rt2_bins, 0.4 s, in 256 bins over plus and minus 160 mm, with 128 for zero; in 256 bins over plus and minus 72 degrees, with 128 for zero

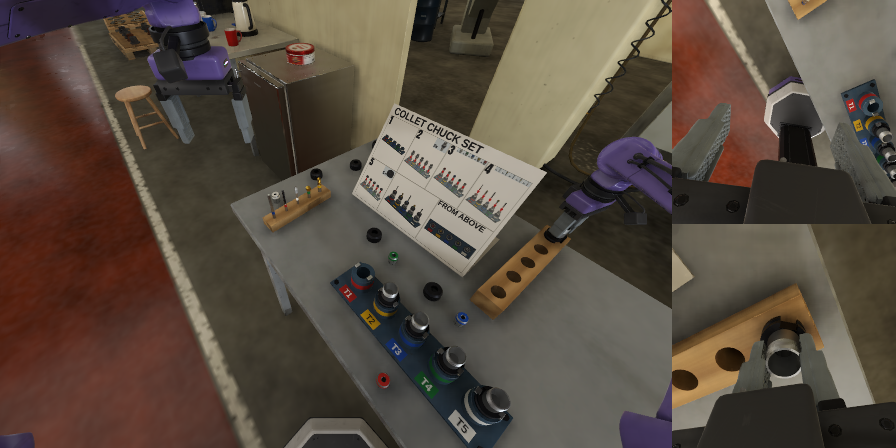R 573 -583 948, 0 0 -100, 36 -93 0, 29. L 548 203 1232, 0 0 -100, 0 -100 0, 94. Base. Head 0 49. Camera 128 0 1474, 66 0 -75, 0 -100 0

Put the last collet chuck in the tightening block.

0 128 129 152 128 128 128 202 128 128 128 128 128 128 0 128 128 128 128 128
